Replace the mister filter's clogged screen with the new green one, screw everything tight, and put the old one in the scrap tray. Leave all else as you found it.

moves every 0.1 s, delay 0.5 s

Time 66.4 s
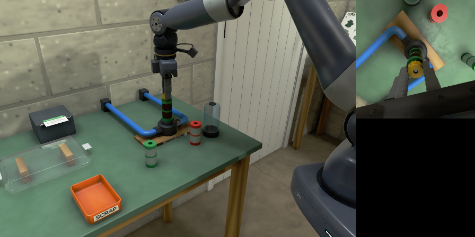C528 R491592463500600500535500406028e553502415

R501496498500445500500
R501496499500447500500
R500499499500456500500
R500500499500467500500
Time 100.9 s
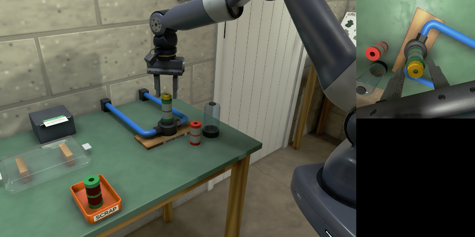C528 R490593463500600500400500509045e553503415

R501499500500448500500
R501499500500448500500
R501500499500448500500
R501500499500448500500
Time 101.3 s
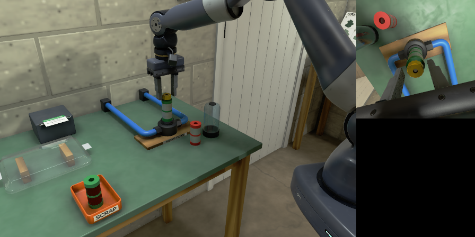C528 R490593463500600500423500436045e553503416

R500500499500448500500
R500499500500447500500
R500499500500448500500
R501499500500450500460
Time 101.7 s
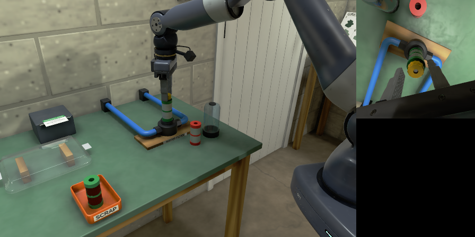C528 R491593463500600500491500400045e553503416

R501500500500465500460
R501500500500482500460
R501499499500493500500
hold
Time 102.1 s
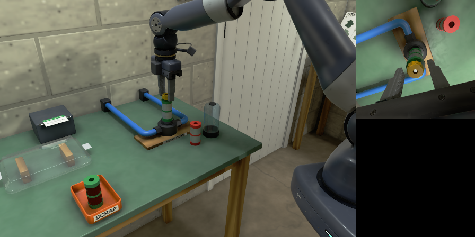C528 R490593463500600500564500423045e553503416

hold
hold
hold
hold
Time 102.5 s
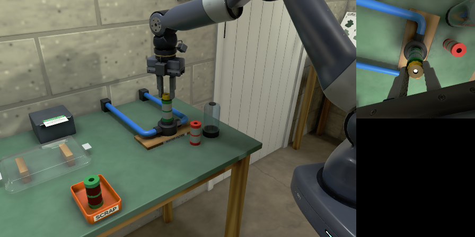C528 R491593463500600500594499466028e553503416

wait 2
R501498499500515501500
R501498499500532500500
R501498499500543500500
R501498499500549500500
R501498499500551500500
R501498499500552500500
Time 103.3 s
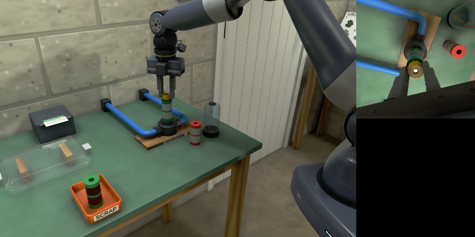C528 R491593463500600500594500465028e553503416

R501498499500553500500
R501498499500553500500
R501498499500553500500
R501498499500552500500
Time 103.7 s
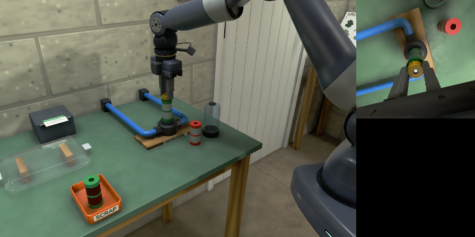C528 R491593463500600500552500415028e553503416

R501498499500552500500
R501498499500553500500
R501498499500553500500
R501498499500553500500
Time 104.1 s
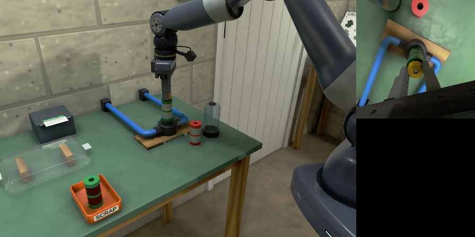C528 R491593463500600500476500403028e553503416

R501498499500553500500
R501499499500553500500
R501499499500552500500
R501499499500552500500
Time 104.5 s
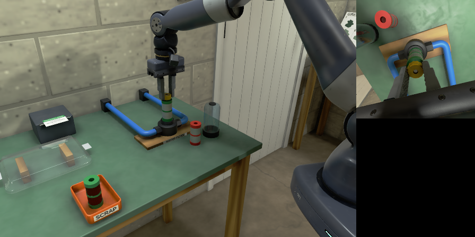C528 R490593463500600500414500449028e553502415

R501499499500552500500
R501499499500552500500
R501499499500552500500
R501499500499553500500
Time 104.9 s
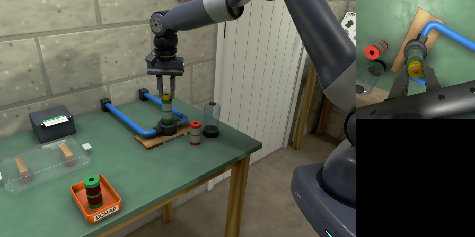C528 R490593463500600500403500525028e553502415

R501499500499553500500
R501498500500551500500
R501498500500543500500
R501498499500531500500
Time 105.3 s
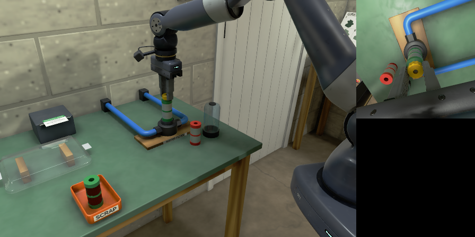C528 R490593463500600500449500586028e553502415

R501498499500518500500
hold
hold
hold
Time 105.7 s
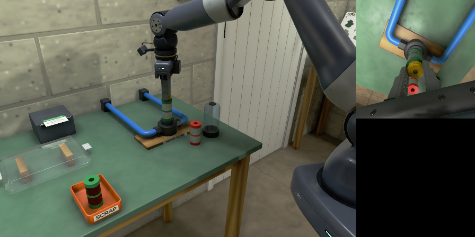C528 R490593463500600500523500597028e553503416

hold
hold
R501497500
hold
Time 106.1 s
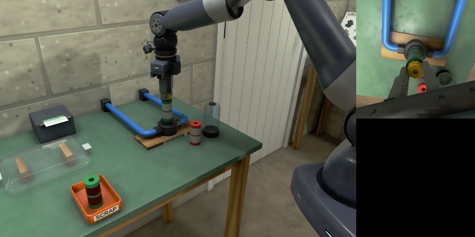C528 R490593463500600501544499590028e553502415

hold
R502497500499497500517
R502497500499491500500
R502498500500474500500
R501500499500456500500
R500500499500448500500
R500500499500446500500
R501500499500446500500
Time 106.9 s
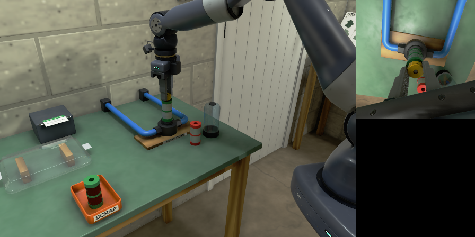C528 R490593463500600500542500591029e553503415

R501500499500446500500
R501499499500446500500
R500499499500446500500
R500499499500446500500
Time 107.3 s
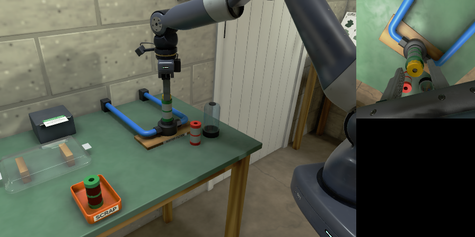C528 R491592463500600500487500599045e553502415

R500500499500446500500
R501500500500446500500
R501499500500446500500
R501499500500446500500
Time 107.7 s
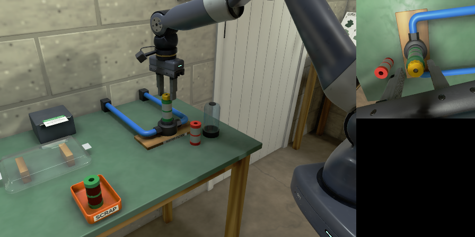C528 R491593463500600500419500559045e553502415

R501499500500446500500
R501499500500447500500
R501499499500446500500
R501499499500446500500
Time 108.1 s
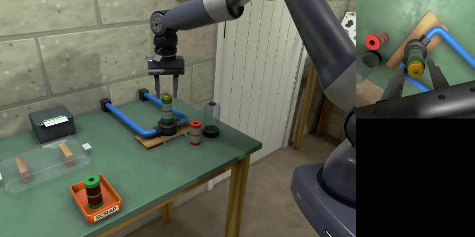C528 R491593463500600500402500481045e553502415

R500499499500446500500
R500500500501446500500
R501500500501447500500
R501499499500446500500
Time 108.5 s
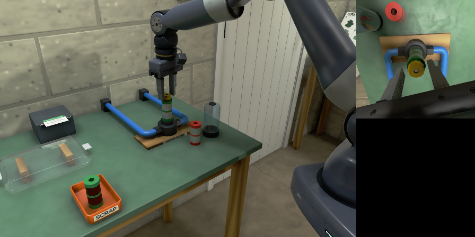C528 R491593463500600500446500416045e553502416

R501499500500446500500
R501499500500446500500
R501499499500450500460
R501499499500465500460
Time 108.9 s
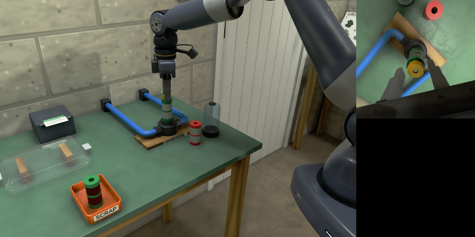C528 R491593463500600500524500403045e553503416

R501499499500481500460
R501499499500492500465
R502499499
hold
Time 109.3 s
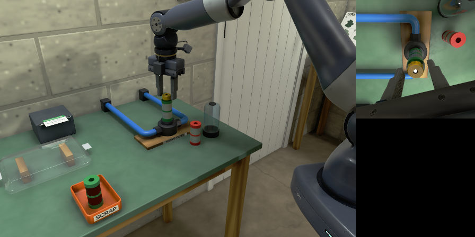C528 R491593463500600500587500451045e553502416

hold
hold
hold
R502500499500516500500
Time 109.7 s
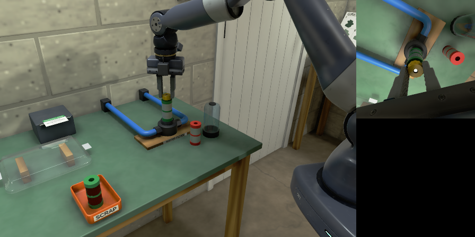C528 R491593463500600500599500485028e553502415

R502500499500534500500
R501500499500546500500
R501499499500552500500
R501499499500555500500
R501499499500554500500
R501499499500554500500
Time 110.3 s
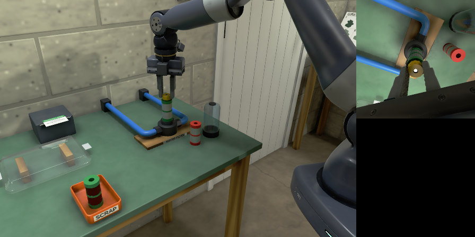C528 R491593463500600500595500470027e553502415

R501500499500554500500
R501500499500554500500
R501500499500554500500
R501500499500555500500
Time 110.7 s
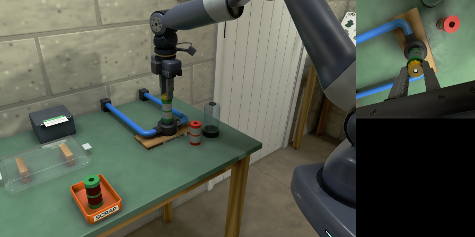C528 R491593463500600500547500412027e553502415

R501500499500555500500
R501500499500555500500
R501500499500554500500
R501500499500555500500
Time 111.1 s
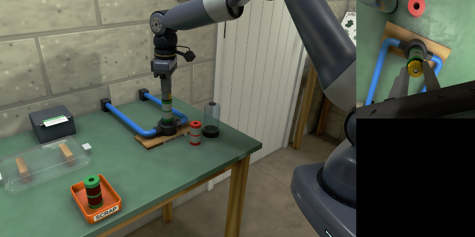C528 R490593463500600500468500405027e553502415

R501500499500554500500
R501500499500555500500
R501500499500555500500
R501500499500554500500
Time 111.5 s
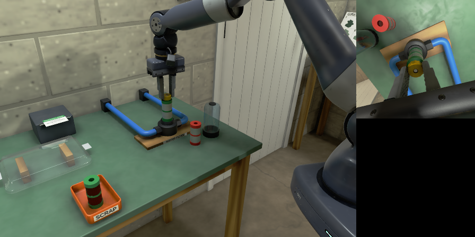C528 R490593463500600500409500459027e553503415

R502500499500554500500
R502500499500554500500
R502500499500555500500
R501500499500555500500
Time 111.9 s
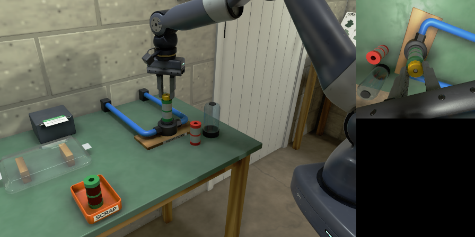C528 R490593463500600500408500538027e553503415

R501500499500553500500
R501500499500544500500
R502500499500533500500
R502500499500518500500
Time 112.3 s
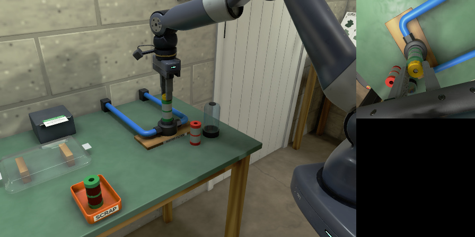C528 R490593463500600500464500593027e553503415

hold
hold
R501500499500497500518
R501500499500491500500
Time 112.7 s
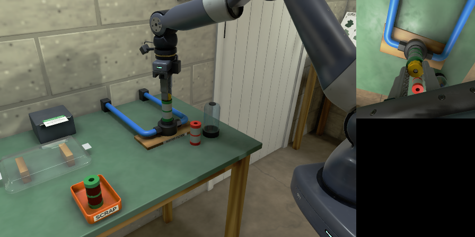C528 R490593463500600500534500594027e553503416

R501499500500473500500
R501499500500455500500
R501499500500446500500
R501499499500445501500
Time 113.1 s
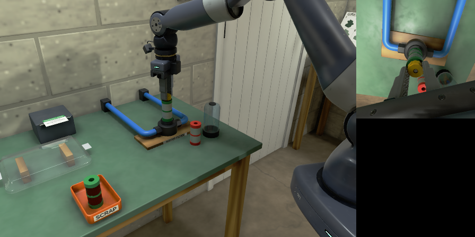C528 R490593463500600500544500590028e553503416

R500499499500445501500
R500499500500445500500
R500499500500445500500
R501499500500445500500
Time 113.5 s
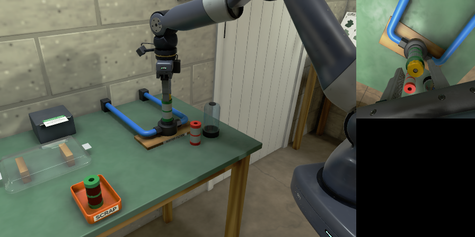C528 R491593463500600500497500600045e553503416

R501500499500445500500
R500500499500445500500
R500499499500445500500
R501499500500445500500
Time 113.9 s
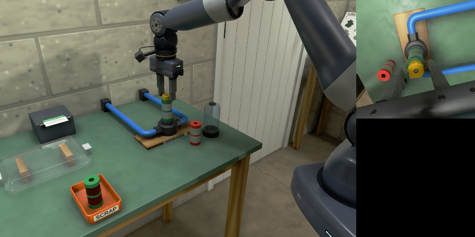C528 R491593463500600500424500565045e553503416

R501499500500445500500
R501500500500445500500
R501500500500446500500
R501499500500445500500
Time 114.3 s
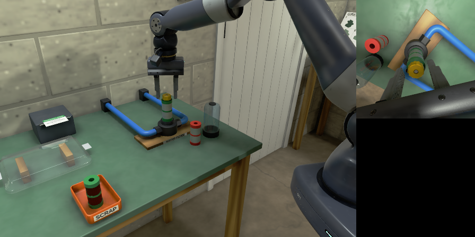C528 R490593463500600500401500489045e553503415

R501499500500445500500
R500499499500445500500
R500499499500445500500
R501499499500445500500
